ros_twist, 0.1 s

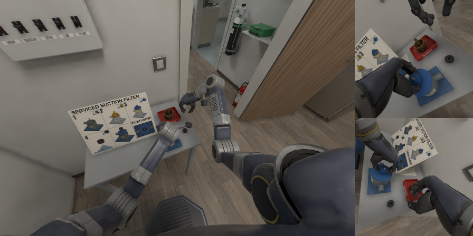R 572 -199 203, 0 0 -100, 50 87 0, 18, tips 15 30 124, 24 64 126, 6 63 125, -10 40 66, -21 39 59. L 492 -60 120, 1 -1 -100, -99 -10 -1, 26, tips 15 -26 124, 25 -67 126, 6 -66 125, -10 -43 56, -22 -42 51. Base. Camera 108 -20 750, 61 -16 -78, -25 -97 0

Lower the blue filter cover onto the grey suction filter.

right_twist: {linear: {x: 0.000, y: 0.000, z: 0.000}, angular: {x: 0.00, y: 0.00, z: 0.00}}
right_gripper: {position: 0.018}
right_thumb: {thumb_x: 0.000, thumb_y: 0.000, thumb_z: 0.000}
right_index: {index_x: 0.000, index_y: 0.000, index_z: 0.000}
right_middle: {middle_x: 0.000, middle_y: 0.000, middle_z: 0.000}
right_ring: {ring_x: 0.000, ring_y: 0.000, ring_z: 0.000}
right_little: {little_x: 0.000, little_y: 0.000, little_z: 0.000}
left_twist: {linear: {x: -0.006, y: -0.009, z: -0.003}, angular: {x: 0.01, y: 0.00, z: 0.57}}
left_gripper: {position: 0.011}
left_thumb: {thumb_x: 0.000, thumb_y: 0.000, thumb_z: 0.000}
left_index: {index_x: 0.000, index_y: 0.000, index_z: 0.000}
left_middle: {middle_x: 0.000, middle_y: 0.000, middle_z: 0.000}
left_ring: {ring_x: 0.000, ring_y: 0.000, ring_z: 0.000}
left_little: {little_x: 0.000, little_y: 0.000, little_z: 0.000}
cmd_vel: {linear: {x: 0.000, y: 0.000}, angular: {z: 0.00}}
